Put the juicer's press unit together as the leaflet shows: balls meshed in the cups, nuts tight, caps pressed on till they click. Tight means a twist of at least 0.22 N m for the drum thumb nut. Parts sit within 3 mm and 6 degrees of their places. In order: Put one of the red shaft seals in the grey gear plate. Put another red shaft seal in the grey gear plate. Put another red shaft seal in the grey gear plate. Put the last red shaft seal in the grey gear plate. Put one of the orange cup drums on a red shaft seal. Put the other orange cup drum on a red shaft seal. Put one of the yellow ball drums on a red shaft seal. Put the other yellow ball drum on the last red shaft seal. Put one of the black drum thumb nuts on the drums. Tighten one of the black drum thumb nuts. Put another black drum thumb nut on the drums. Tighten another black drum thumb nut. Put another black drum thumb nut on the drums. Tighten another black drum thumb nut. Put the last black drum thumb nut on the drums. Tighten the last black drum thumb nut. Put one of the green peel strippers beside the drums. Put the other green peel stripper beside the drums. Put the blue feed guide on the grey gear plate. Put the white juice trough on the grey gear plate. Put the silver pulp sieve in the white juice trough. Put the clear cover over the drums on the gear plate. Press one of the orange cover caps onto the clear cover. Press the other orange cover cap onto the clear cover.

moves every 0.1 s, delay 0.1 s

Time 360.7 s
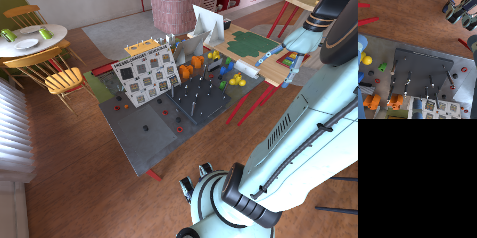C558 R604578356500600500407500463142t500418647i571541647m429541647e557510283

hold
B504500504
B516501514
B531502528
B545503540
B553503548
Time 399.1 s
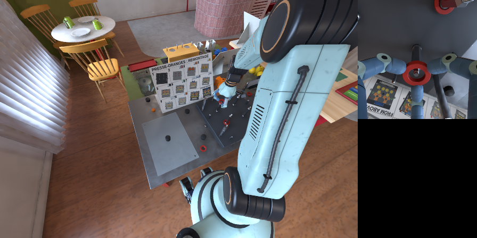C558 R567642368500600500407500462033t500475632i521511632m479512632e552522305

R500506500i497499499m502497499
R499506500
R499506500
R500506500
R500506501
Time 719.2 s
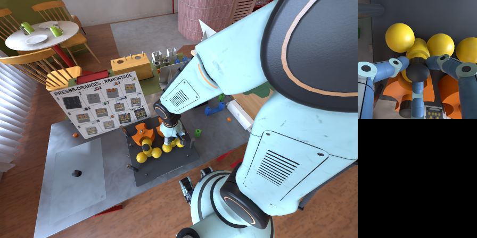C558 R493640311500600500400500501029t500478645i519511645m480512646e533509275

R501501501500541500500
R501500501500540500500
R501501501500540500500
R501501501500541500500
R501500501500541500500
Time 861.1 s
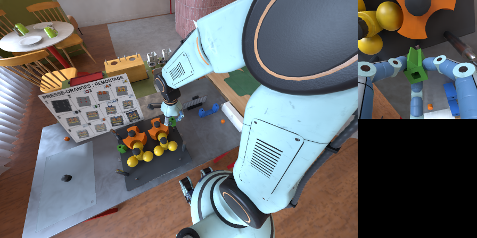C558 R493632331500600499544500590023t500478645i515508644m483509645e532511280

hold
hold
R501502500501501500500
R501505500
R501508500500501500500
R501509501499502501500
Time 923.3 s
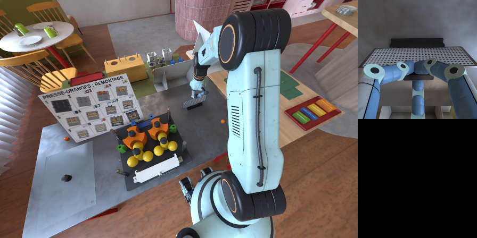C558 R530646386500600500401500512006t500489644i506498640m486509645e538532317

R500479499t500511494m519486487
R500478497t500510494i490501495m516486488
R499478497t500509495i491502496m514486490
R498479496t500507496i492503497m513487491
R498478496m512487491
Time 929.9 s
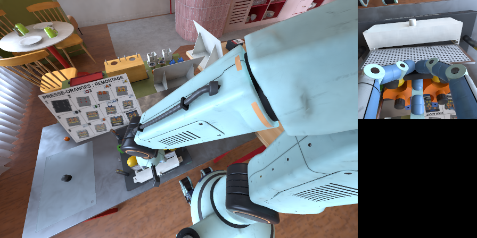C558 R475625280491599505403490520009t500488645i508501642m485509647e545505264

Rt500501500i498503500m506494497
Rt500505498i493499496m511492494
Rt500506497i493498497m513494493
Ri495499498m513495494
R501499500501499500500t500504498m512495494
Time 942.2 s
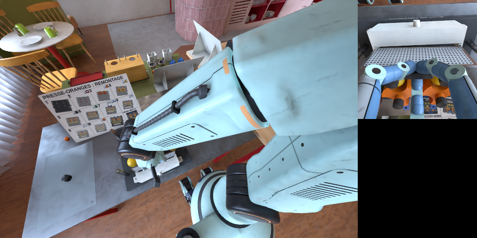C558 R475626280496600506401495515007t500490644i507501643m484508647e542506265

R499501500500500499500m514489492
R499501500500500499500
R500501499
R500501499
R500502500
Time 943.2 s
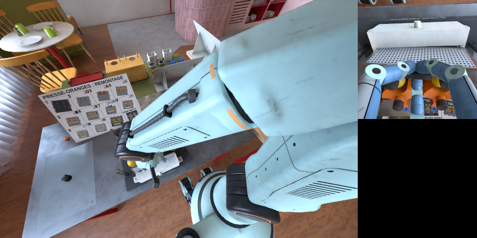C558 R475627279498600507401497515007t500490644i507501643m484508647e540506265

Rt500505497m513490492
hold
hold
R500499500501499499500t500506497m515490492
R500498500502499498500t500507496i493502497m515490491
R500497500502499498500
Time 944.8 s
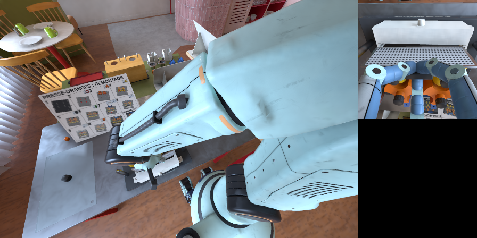C558 R475625280504599512401502513007t500491644i507501642m485508647e538506266

R499499499
Rm517488490
R499500500
R498500500500501500500
R498500499t500506497m516489490
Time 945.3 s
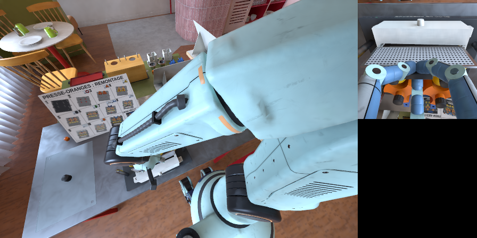C558 R474625279504599512401502513007t500491644i507501643m484509647e538506266

R498500499
hold
Ri493502497m515489491
hold
Rt500505497
Ri493502498
R501500500500501500500
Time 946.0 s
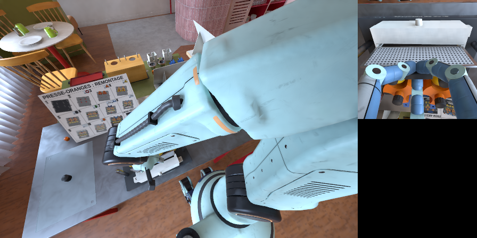C558 R474625279504599512401502514007t500490644i507501642m484509647e537506266

hold
R501500500500501501500t500507497i492502497m516489490
R501501500
R501501500500500501500
Rt500505497i493502497m515489491
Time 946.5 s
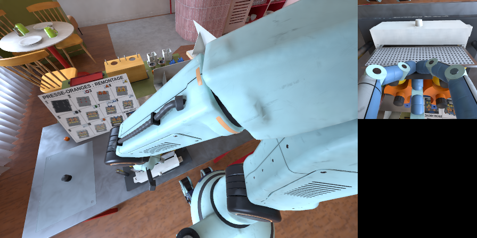C558 R474626279503599511401501515007t500491644i507501643m484509647e537506266

R501500501500500501500t500504497i494503498m514490492
R501501501499500501500t500503498i495504499m513491493
R501501500499500501500
R501501500500500501500t500506497i493503497m515489491
R501501500500500501500i492502497m516489491
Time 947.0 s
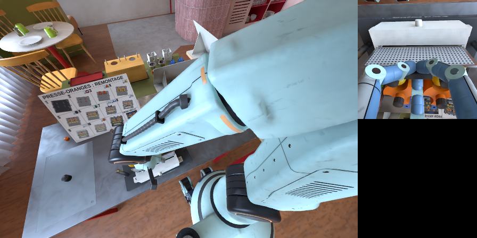C558 R474626279501599510401500515007t500490644i507502643m484509647e538506266

R501501500
R500501500500500501500m516489490
hold
hold
R500499500
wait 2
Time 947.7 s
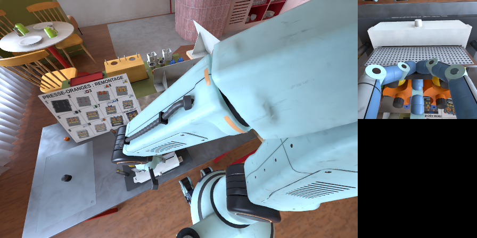C558 R475627279500599510401498515007t500491644i507501643m484509647e539506266

R500500500
R500501500
R500502500
R500502500
R500502500
R500502500
R500502500
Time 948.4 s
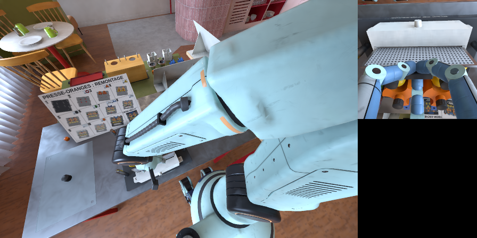C558 R475628279500599510401498515007t500490644i507501643m484509647e538506266

R500502500
R500502500
R500502500
R500502500
R500503501
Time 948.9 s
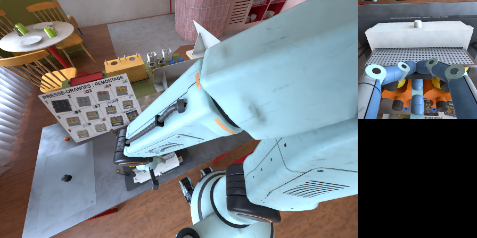C558 R475629279500599510401498515007t500491644i507501643m484509647e537506266

R500504501
R500505500
R500505500
R499504500
R500504500499500501500
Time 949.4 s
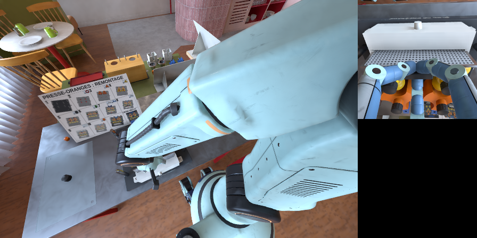C558 R475632279500599510401498515007t500491644i507501643m484509647e535507266

R500504500
R500504500500500500500
R500504500
R500504499
R500504499
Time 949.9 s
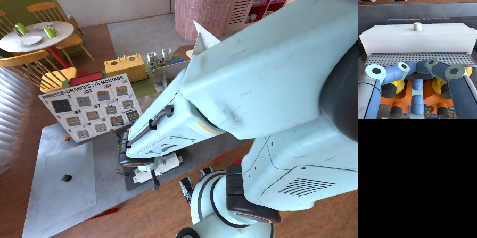C558 R475634279500600510401498515007t500491644i507501643m484509647e533507267

R500505500
R500505500
R500504500
R500504500
R500505500
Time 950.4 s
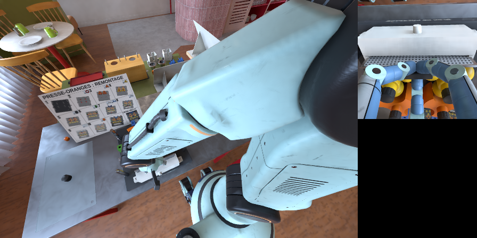C558 R475637279500600510401498515007t500490644i507501643m484508647e531508267

R500505500
R500505500
R500504500
R500503501
R500502501t500505498i492503497m516490491
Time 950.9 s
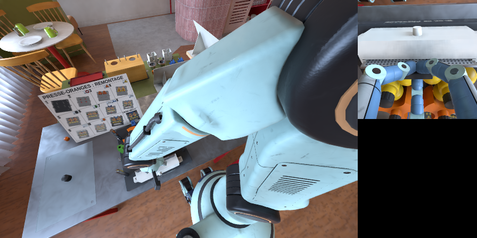C558 R475639279500600510401498515007t500490644i507501643m484508647e528508268

R500502500
R500502500
R499502500
Rt500503498i493504498m514491492
R499501500i494504498
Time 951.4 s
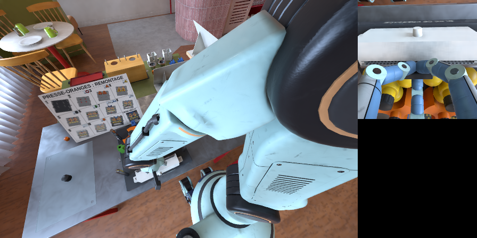C558 R475641280500600510401498515007t500491644i507501643m484509647e527509269

Rt500502499i495505499m513492493
R499501500t500503498i494505498m514492492
R499502499t500505498i492504497m516491491
Ri492503497
R499502500t500506497i491502496m518490490
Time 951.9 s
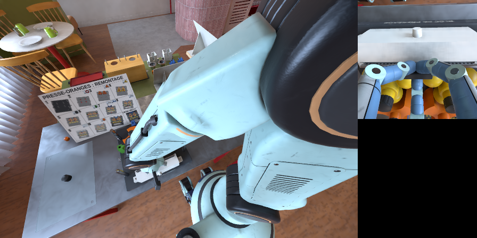C558 R474641279500600510401498515007t500490644i507501642m484508647e526509269

R500500500
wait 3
R499500500
hold
Rt500503498i495501498m509495495
Rt500501500i500501500m501500500
Rt500498500i502501500m498501500
Rt500496500i504502500m497502500
Ri503502500
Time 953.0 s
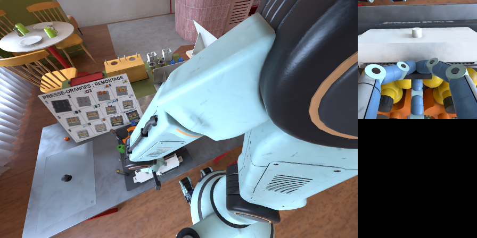C558 R474641279499600510401498515010t500489644i508502642m482509647e526509269

hold
Rm501500500
Rm501500500
Rt500492501i507506502m497502499
Rt500491502i509507503
R500499500t500491502i509507503m497502500
hold
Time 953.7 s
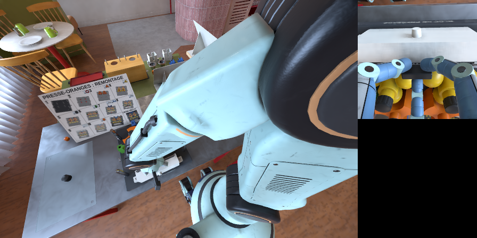C558 R474641279499600510401498515024t500480645i515507644m480511646e526509269

Ri503503502
Ri502502501
hold
R500499500t500499500i501501500
R500496500
R500493500t500498500i501501500m499501500
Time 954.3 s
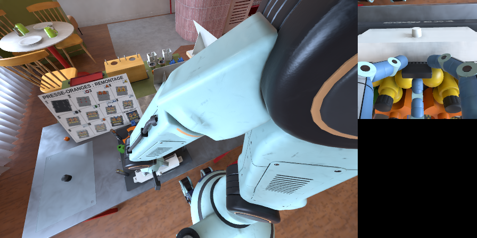C558 R474641279500600510401498515034t500476646i522512647m478512647e527509269

R499490499
R499488500t500497500i502501500m498501500
R500486500t500498500i502501500m498501500
R500488500
hold
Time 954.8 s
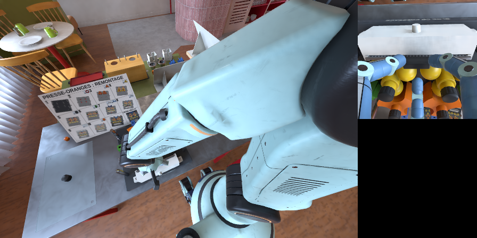C558 R474635279499600510401498515038t500472646i523514647m477514647e532508267

hold
hold
R494482507496497500500t500499500i501501500m499501500
R486466514493494499500t500497500i502501500m498501500
R478469519493492499500i502501500
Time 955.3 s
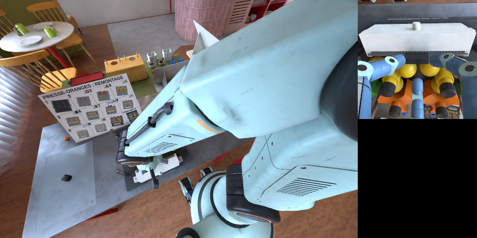C558 R473631280499600508401498513040t500472646i524514647m476514647e535507267

R470480523495492499500t500497500i503501500m498501500
R465490526497492499500i502501500
R464496527499493500500t500498500i502501500m498501500
R464499528500493501500
R463500528501493501500t500498500i502501500m498501500
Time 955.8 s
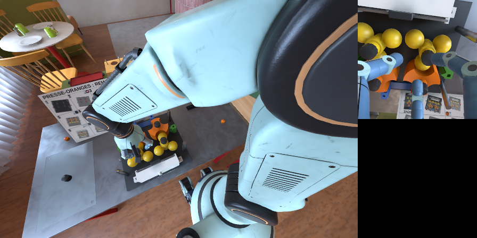C558 R457621293500600499400500499047t500468646i527516647m473516647e526510271

R466501526501494500500t500499500
R471501521501495500500t500499500
R479501515501497501500
R486501511501497501500
R493500505
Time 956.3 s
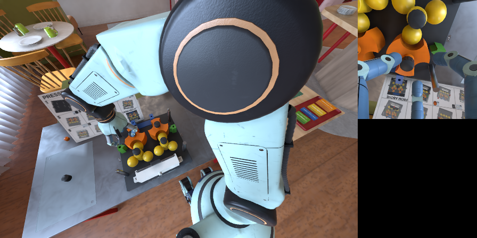C558 R441621306501600499401500488051t500466646i529517647m471517647e512517278

R498500501
hold
hold
B500501500
B500503500
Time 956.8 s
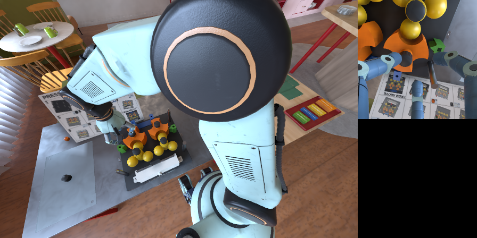C558 R439621307500600500401500487051t500466646i529517647m471517647e510518279

B500507500
B499511500
B499515500
B499518500
B498521500
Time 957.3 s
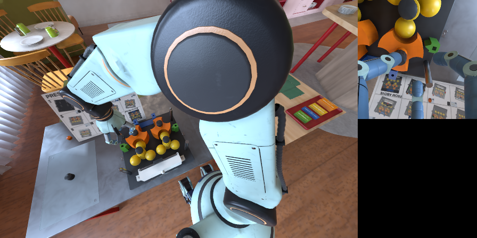C558 R439621307500600500401500487051t500466646i529517647m471517647e510518279

B498524500
B498527500
B498530500
B498532500
B498534500
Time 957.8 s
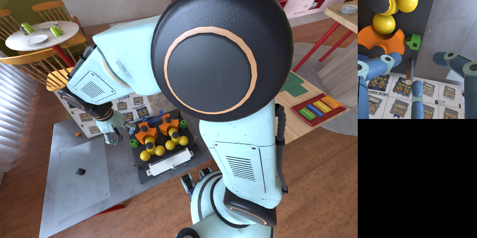C558 R439621307500600500401500487051t500466646i529517647m471517647e510518279

B498535500
B498536500
B497538500
B497539500
B497538500
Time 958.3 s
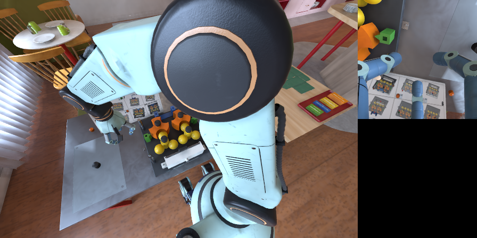C558 R439621307500600500401500487051t500466646i529517647m471517647e510518278

B498538500
B498538500
B498536500
B497536500
B497533500
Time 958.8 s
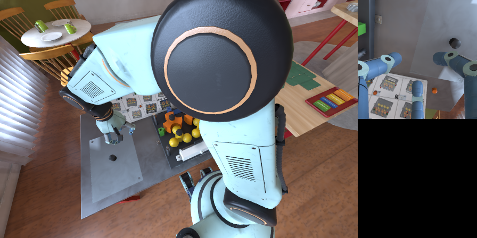C558 R439621307500600500401500487051t500466646i529517647m471517647e510517279

B498531500
B498530500
B498527500
B499524500
B499521500
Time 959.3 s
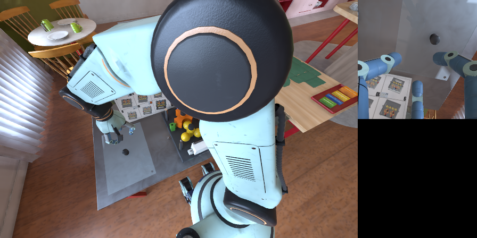C558 R439621307500600500401500487051t500466646i529517647m471517647e511517279

B499518500
B499515500
B499511500
B499507500
B500503500
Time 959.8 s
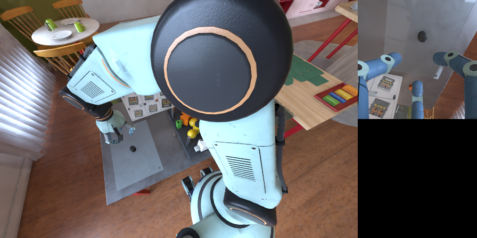C558 R439621307500600500401500487051t500466646i529517647m471517647e511517279

hold
hold
hold
hold
R500505500
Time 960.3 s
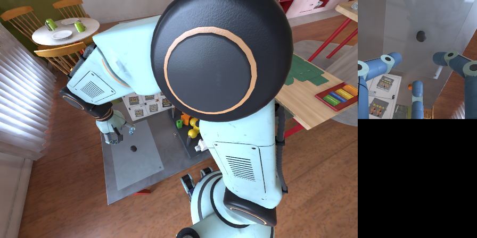C558 R439621307500600500401500487051t500466646i529517647m471517647e510518279

R500512500
R499518499
R498523498
R498530498
R497534499
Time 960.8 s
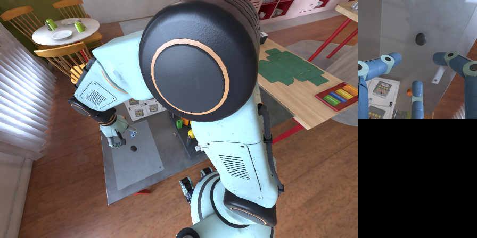C558 R438630306500600500401500487051t500466646i529517647m471517647e507520280

R497536499
R497536499i499499499m501499499
R498536498t500501500i499500500m500500499
R498535498
R499532498
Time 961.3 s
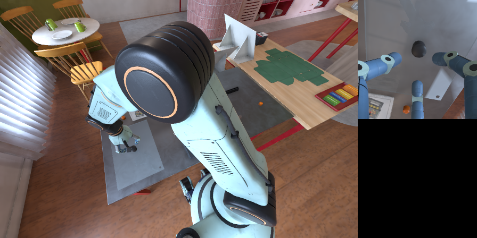C558 R437650306500600500401500487050t500467646i528516646m472516646e498527284

R499526499
R500519499
R500514499
R500507500
hold
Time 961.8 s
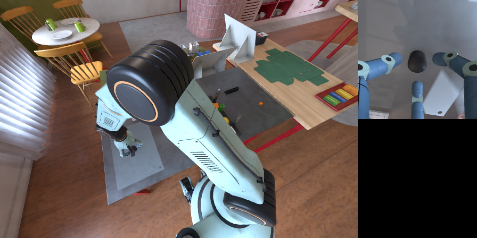C558 R436661305500600500401500487050t500467646i528517647m471516646e491533286

hold
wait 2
R500502500t500502500i497498499m502499500
R500504500t500507498i491494497m509495498
R499507500t500504499i494497498m505497499
R499508500t500511497i486492495m514492495
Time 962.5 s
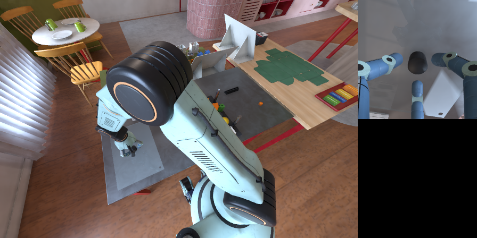C558 R436662305500600500401500487044t500469646i525515646m473515646e491534287

R499509500t500501500i498499500m502499500
R499509500t500506499i493496498m508496498
R500508500t500495503i508505504m494504504
R500505501t500496502i509505504m493504503
R501503500t500495502i510506504m492505503
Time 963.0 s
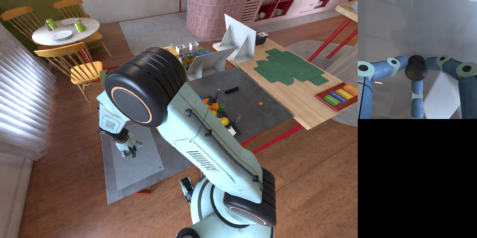C558 R436666305500600500401500487030t500476645i519511644m480511645e489537288

R500501500t500498500i503502500m497502500
Ri499499499m501500500
Rm502499499
Rt500505500i495497500m505497500
hold
Rt500502499i497498499m504498499
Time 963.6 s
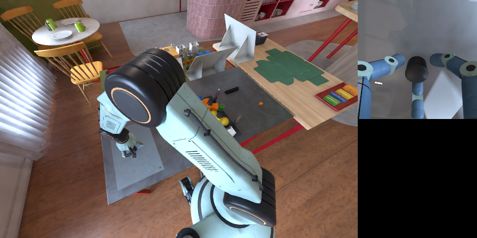C558 R436667305500600500401500487040t500472647i525514647m476514647e488537288

Rt500511496i486492494m515491494
Rt500504499i494497498m505497498
Rt500511496i486492494m514492493
Rt500520490i476486485m525485484
Rt500526485i470483478m531481477
Rt500520490i476487485m525485484
Rt500517492i480489488m521487487
hold
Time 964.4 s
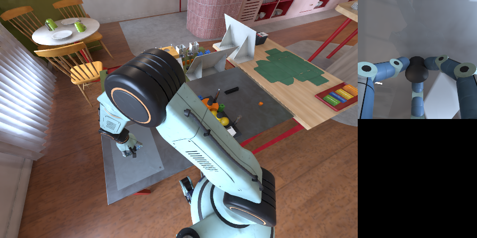C558 R436667305500600500401500487025t500479645i517510645m483510645e488537288

hold
R500497500
R500494500
R500491500t500519491i478488487m523486486
R500488500t500522489i475486484m526485483
R500482501t500524487i472484480m529483479
R500480500t500525486i471483479m530482478
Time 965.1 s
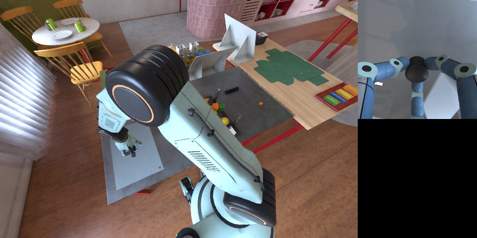C558 R436664306500600500401500487024t500479645i517510645m483510645e490536287

R500478500
R500477500
R500473500
R500470500
R500470500t500524487i472484480m529483479
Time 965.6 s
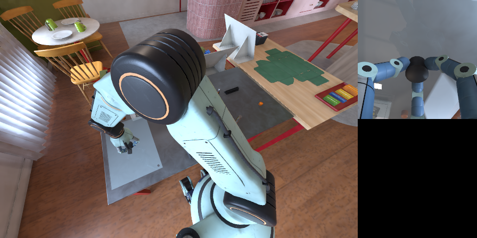C558 R436651306500600500401500487024t500479645i517510645m483510645e495529285

R501470500
R501471500
R500471500
R500473499
R500477499
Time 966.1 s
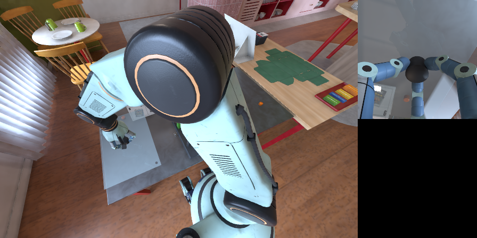C558 R436635306500600500401500487024t500479645i517510645m483510645e502523281

R500479500
R500482500
R500484500
R500487500
R500490500
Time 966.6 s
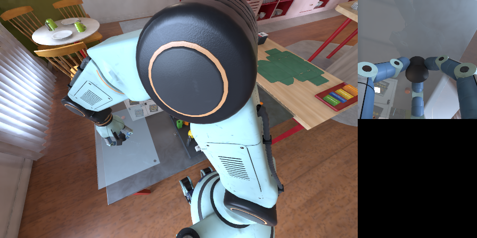C558 R436626305500600500401500487024t500479645i517510645m483510645e507520279

R500492500
R500495500
hold
hold
R503497501500501500500
R505496503
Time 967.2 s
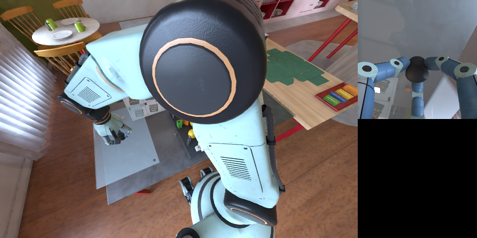C558 R436624305500600500401500487024t500479645i517510645m483510645e508519279

R508495504500502500500
R510494505500504500500
R513493507500505500500
R515492508500505500500
R518492509500506500500
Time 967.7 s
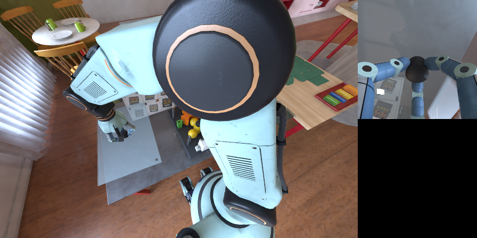C558 R441622308500600500400500492024t500479645i517510645m483510645e511517279

R521492511500508500500
R525493511500510499500
R527494512500511499500
R528496512500512500500
R529497512500513500500
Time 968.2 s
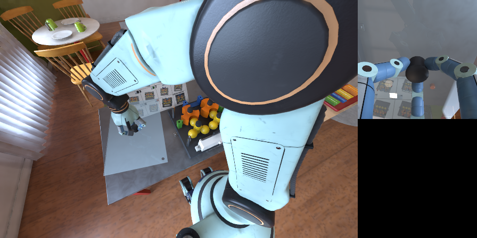C558 R453619314500600500400500508024t500479645i517510645m483510645e520513278

R528498511500513499500i473483481m529484480
R527498511500513499500
R527499511501513500500
R527499510501513500500
R528499510500513499500
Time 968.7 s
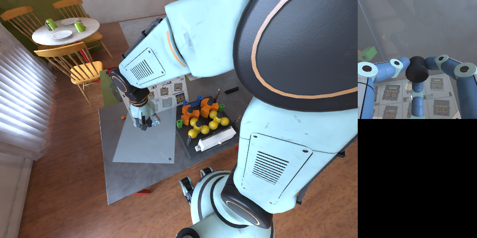C558 R468618320500600500405500533024t500479645i517510645m483511645e529510276

R529498511500513499500
R529499511500513500500
R528498511500513500500
R527498511500513499500
R527498511500513499500
